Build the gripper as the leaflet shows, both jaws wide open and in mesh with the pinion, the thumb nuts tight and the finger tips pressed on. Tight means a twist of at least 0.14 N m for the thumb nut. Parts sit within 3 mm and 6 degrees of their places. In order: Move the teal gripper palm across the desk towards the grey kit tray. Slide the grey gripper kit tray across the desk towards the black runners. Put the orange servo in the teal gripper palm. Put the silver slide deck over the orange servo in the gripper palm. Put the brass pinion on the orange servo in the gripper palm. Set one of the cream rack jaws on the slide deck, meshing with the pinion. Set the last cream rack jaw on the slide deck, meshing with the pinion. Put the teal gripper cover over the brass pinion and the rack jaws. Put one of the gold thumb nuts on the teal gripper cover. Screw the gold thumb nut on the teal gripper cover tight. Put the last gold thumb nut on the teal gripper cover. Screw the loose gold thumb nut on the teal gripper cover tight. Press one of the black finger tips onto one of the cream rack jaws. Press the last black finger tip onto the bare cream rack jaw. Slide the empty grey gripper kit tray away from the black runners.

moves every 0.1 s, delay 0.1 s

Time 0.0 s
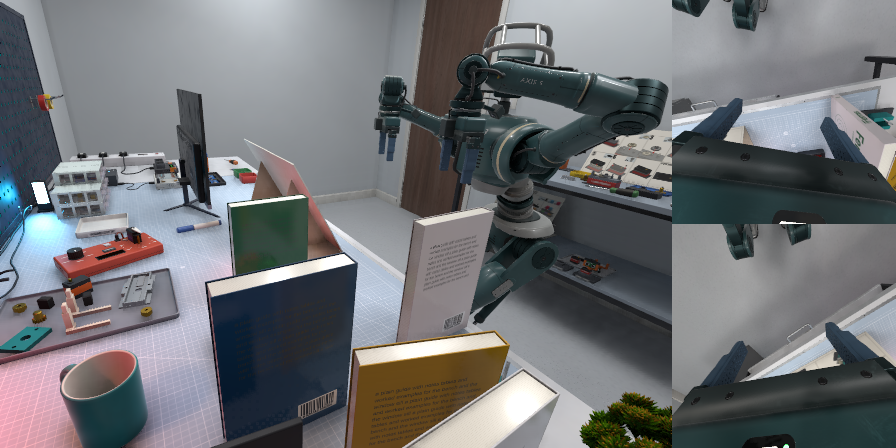C522 R547548531500600500509500400110e559508603 L572541439500600500509500400110e643498417

hold
R500497500 L500497500
R500490500e500491500 L500490500e500491500
R500482500e500482500 L500482500e500482500
R500477500e500477500 L500477500e500477500
R500477500e500478500 L500477500e500477500
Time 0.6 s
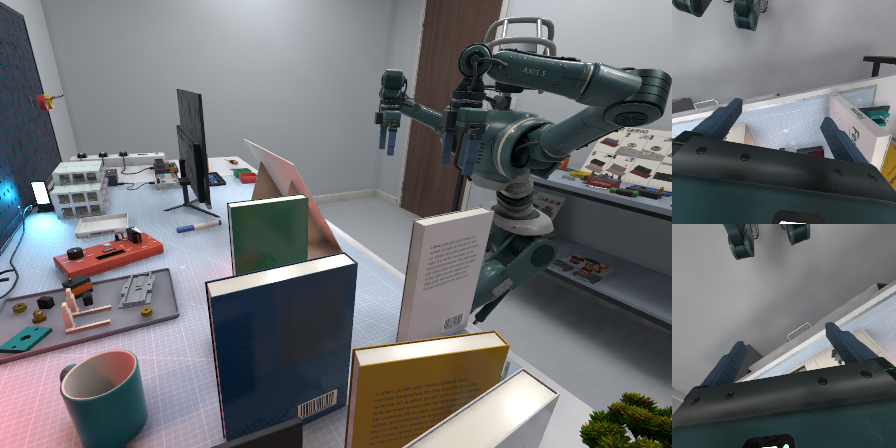C522 R547542531500600500509500400110e559504603 L572535439500600500509500400110e643494417

R500480500e500479500 L500481500e500479499
R500489500e500486500 L500489500e500487499
hold
hold
hold
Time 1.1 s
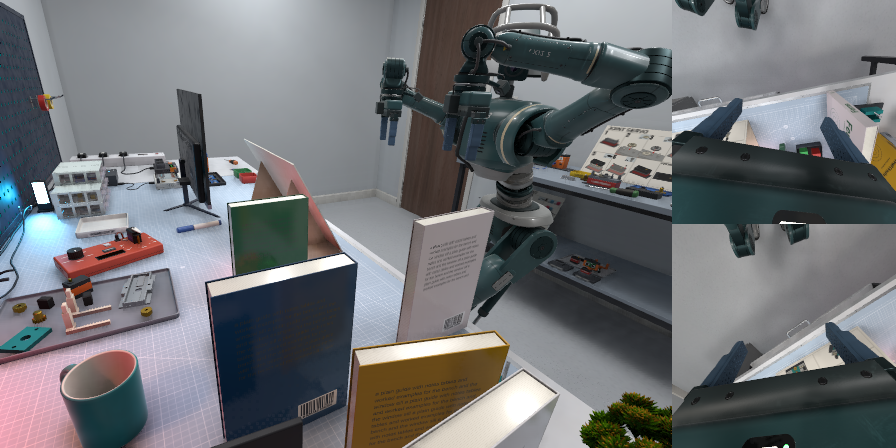C522 R547535531500600500509500400110e559496603 L572528439500600500509500400110e643485417

hold
hold
B501502500
B503506500
B507513500
B510519500
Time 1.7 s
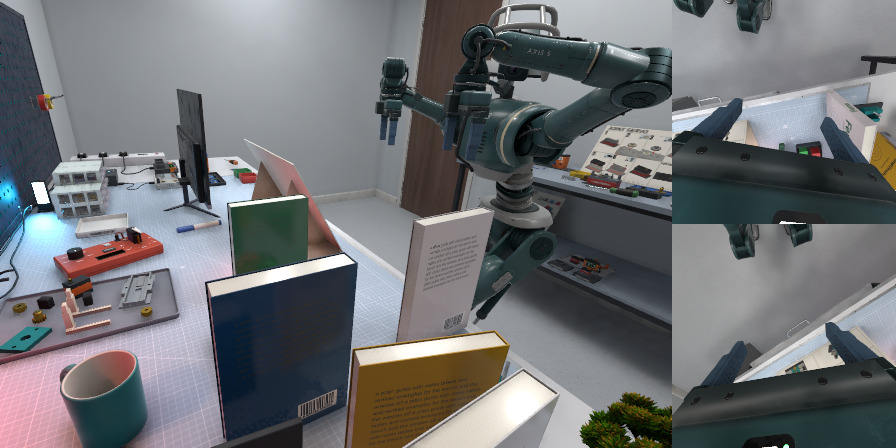C522 R546535530500600500509500400110e559496602 L572528438500600500509500400110e643485416

B513525500
B516529500
B518533500
B519535500
B518535500
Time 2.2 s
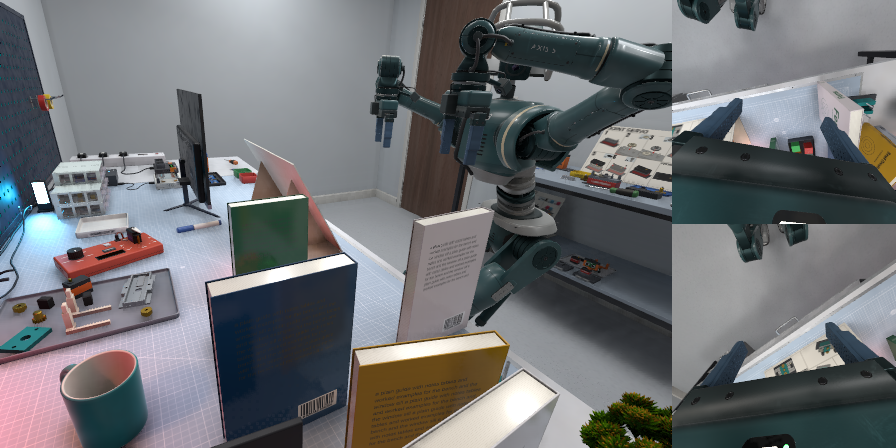C522 R540535515500600500509500400110e553496588 L566528424500600500509500400110e637485402

B518533500
B517531500
B515528500
B512523500
B509517500
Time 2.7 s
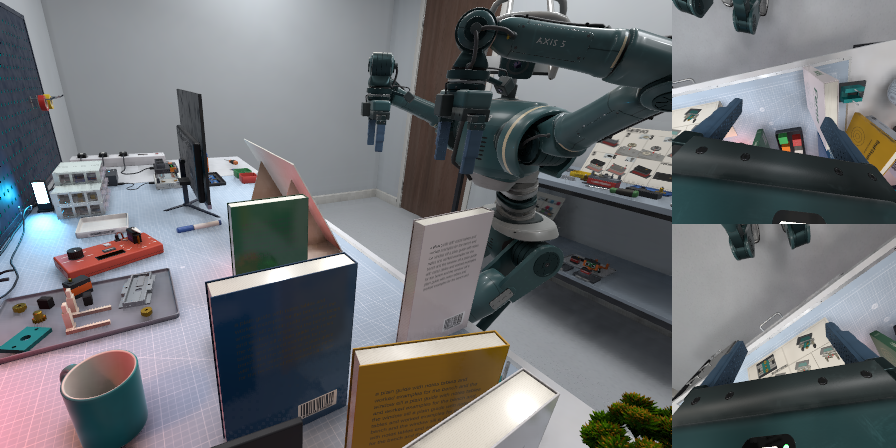C522 R532535497500600500509500400110e545496570 L558528405500600500509500400110e629485384

B505510500
hold
hold
hold
hold
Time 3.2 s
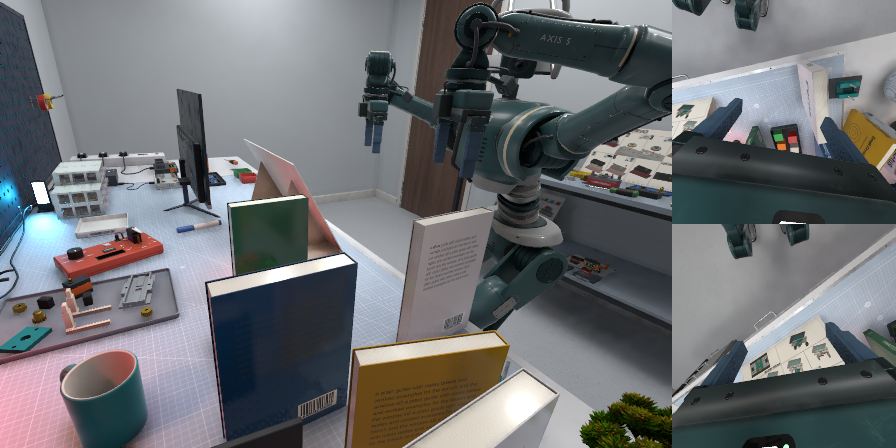C522 R530535492500600500509500400110e543496564 L556528400500600500509500400110e627485379

hold
hold
L500501499500500500478
L500505490500499500500
L501509478500497500500
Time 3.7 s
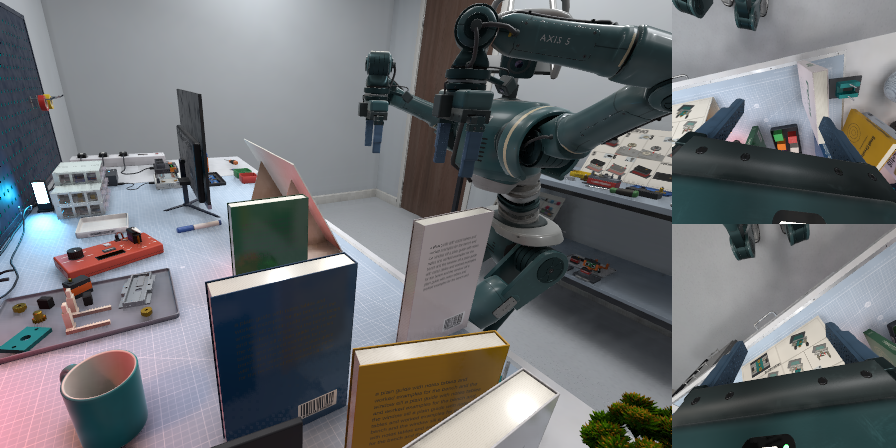C522 R530535492500600500509500400110e543496565 L556529400500600500509500400100e627485379

L502510464500496501500
L501508454500495502500
L501501447500494503500e510514495
L501495445500494503500e511498501
L502498446500494503500e508495502
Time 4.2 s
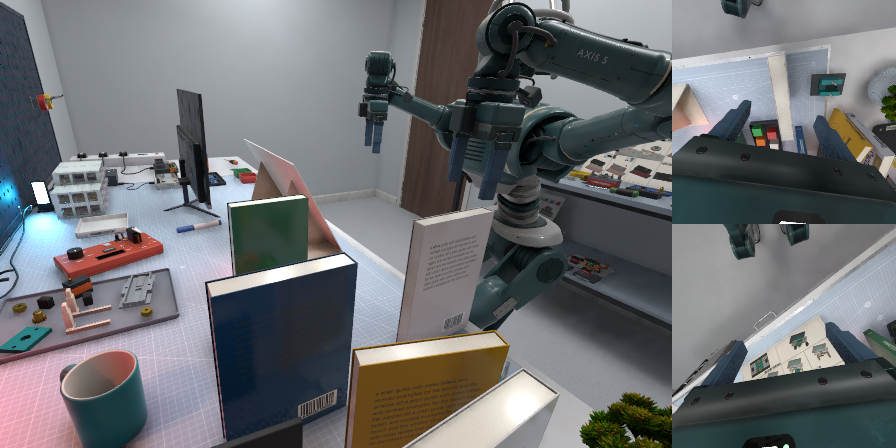C522 R530535492500600500509500400110e543496565 L557532377497600501517501402088e631495374

L502508447500494502500
L502522451499494501500
L503533457499494500500
L504541465499494499500
L505547471500494498500e500519495
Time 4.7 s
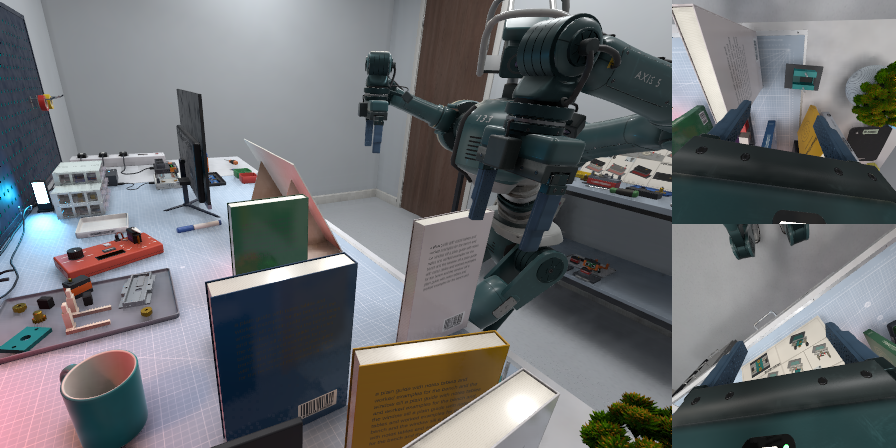C522 R530535492500600500509500400110e543496565 L559542352495600501528502404088e633500373

L506551476500494497500
L506551479499493497500
L504551484499494498500
L502549490499494498500
L502539495
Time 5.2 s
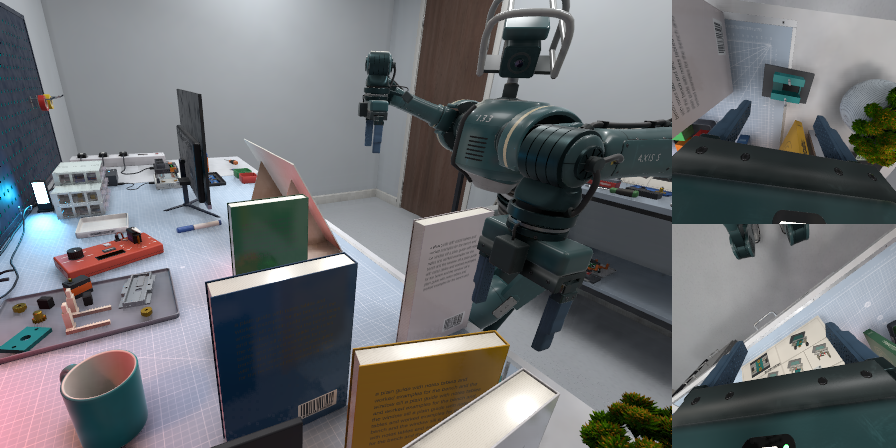C522 R530535492500600500509500400110e543496565 L562569341499600501539501408088e632510371

L501527498500498500500
L501513499
hold
L500500500
hold
hold
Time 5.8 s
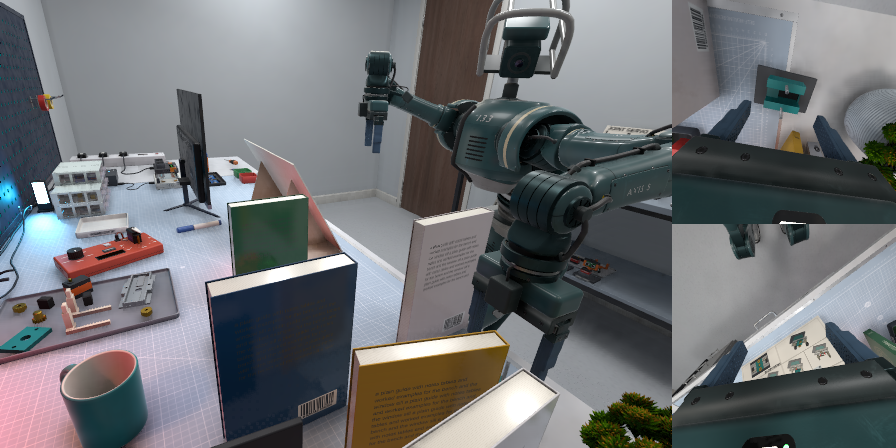C522 R530535492500600500509500400110e543496565 L563579340500600500542500409088e632513370

L500510501
L500521501
L501529500500500499500
L501531499
L501531499
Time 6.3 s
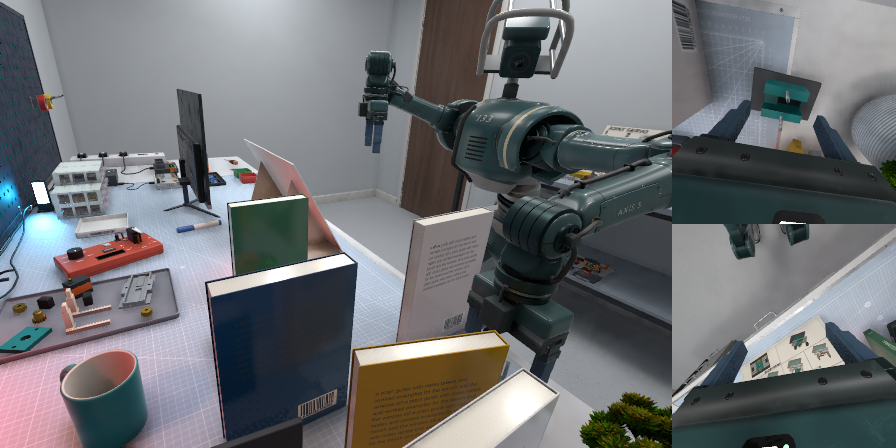C522 R530535492500600500509500400110e543496565 L563588340501600500542500409088e631515370

L501530500
L501526500
L500521500
L500512501
L500504500
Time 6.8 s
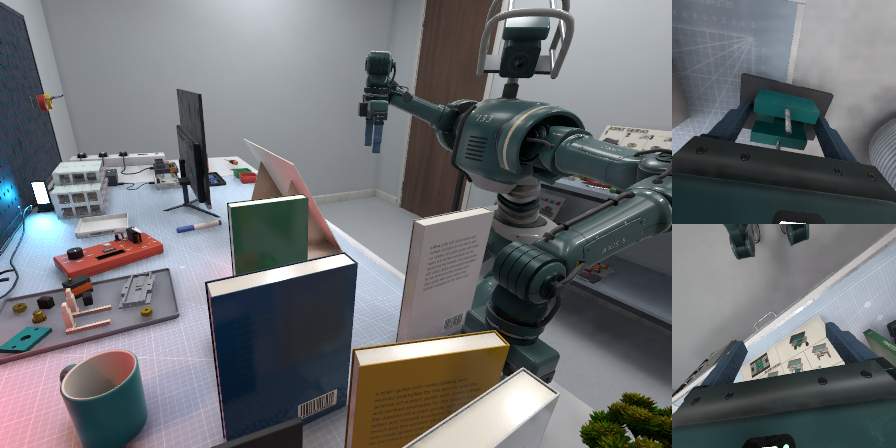C522 R530535492500600500509500400110e543496565 L563602340501600500542500409088e629522370

L500500500
hold
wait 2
L500500500500500500460
L500500500500500500460
L500500500500500500460
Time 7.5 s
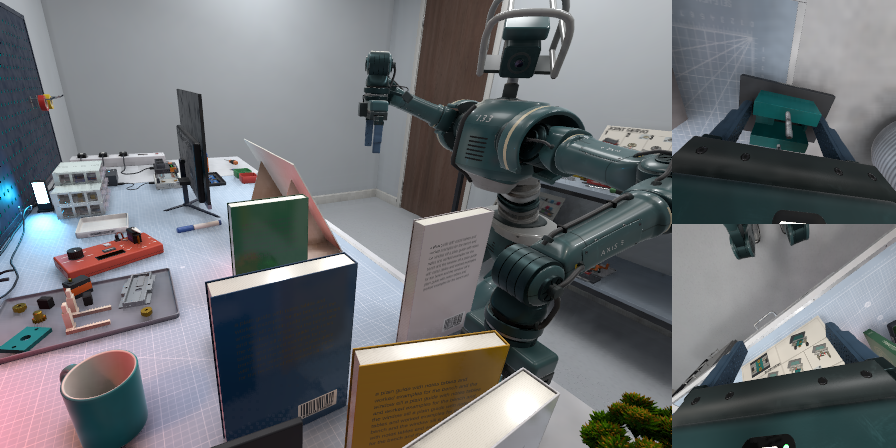C522 R530535492500600500509500400110e543496565 L564602340501600500542500409081e629523370

L500500500500500500460
L500500499500500500460
L500500499500500500490
L500494499500500500490
L501482499500500500490
L505466500499500501500
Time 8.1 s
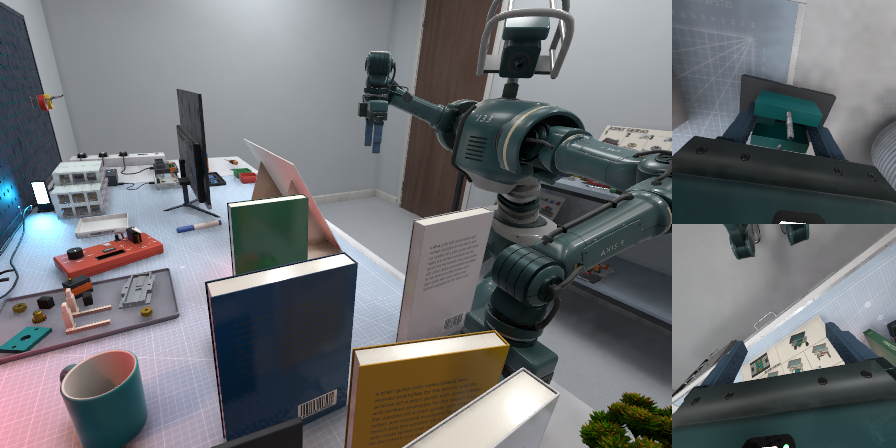C522 R530535492500600500509500400110e543496565 L564602340501600501542500409068e629522370

L511450501499500503500
L519444501499500503500
L525445499500500504500
L528447498500500505500
L528448497500499504500
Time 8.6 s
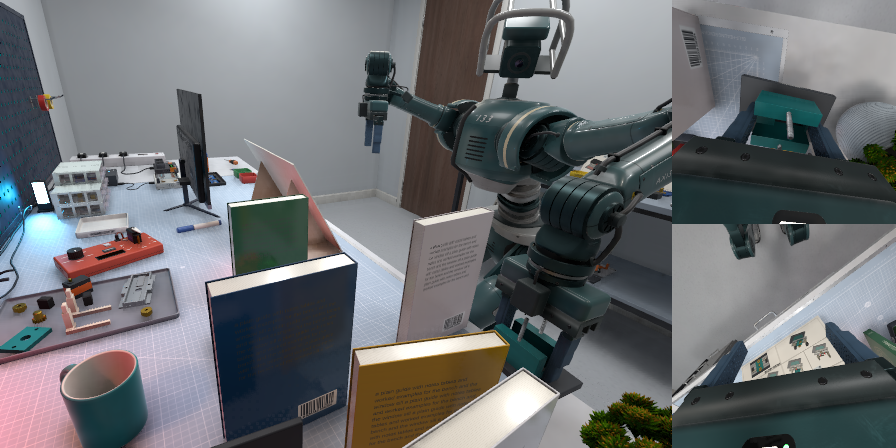C522 R530535492500600500509500400110e543496565 L572578340495600500541502409068e637499374

L527446496
L524445494
L521445492500500498500
L520444490500500496500e504483511
L519445489500500496500e499483510
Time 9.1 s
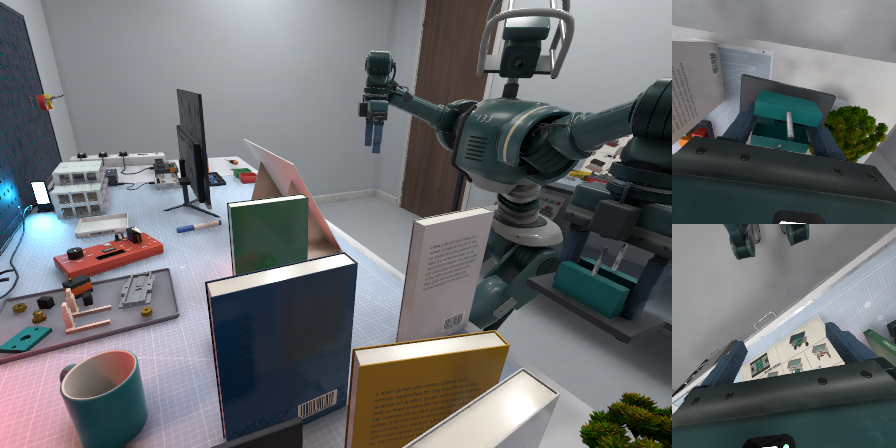C522 R530535492500600500509500400110e543496565 L586551338495600500542502409068e648486382

L518445489500500496500e497485509
L516452492e497488507
L512464495499500499500e499490506
L507477498e499494504
Le499497502
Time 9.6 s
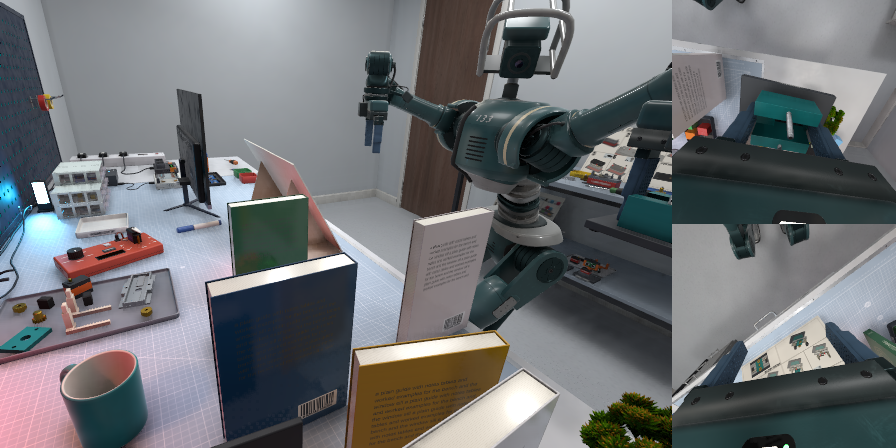C522 R530535492500600500509500400110e543496565 L594528333500600500542500409068e648478386

L501495501
L501497500500500500500
hold
hold
L500496501
hold
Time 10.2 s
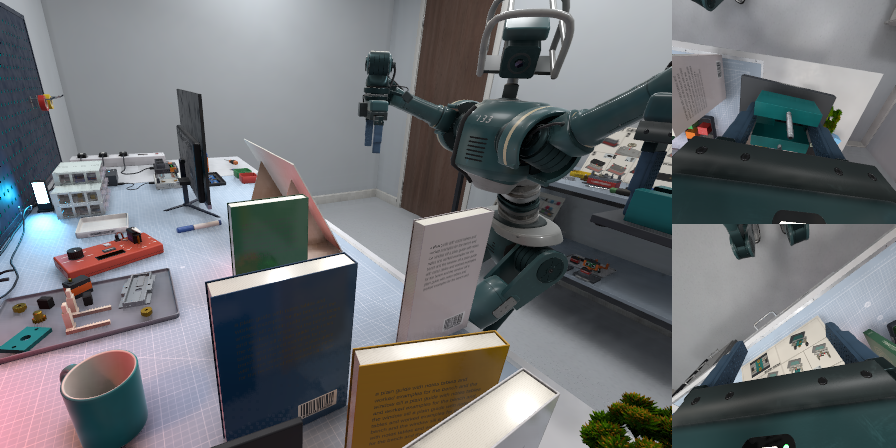C522 R530535492500600500509500400110e543496565 L594527333500600500542500409068e647478387

hold
hold
hold
L501496502
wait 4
L500496501 B500501496
B502503488
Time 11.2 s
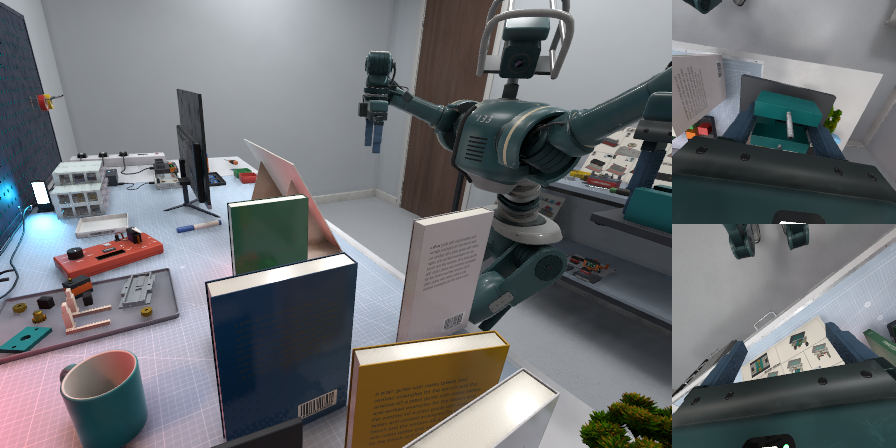C522 R530535492500600500509500400110e543496565 L594527334500600500542500409068e648478387

B503506478
B504509469
B505511461
B507513454
B508515447
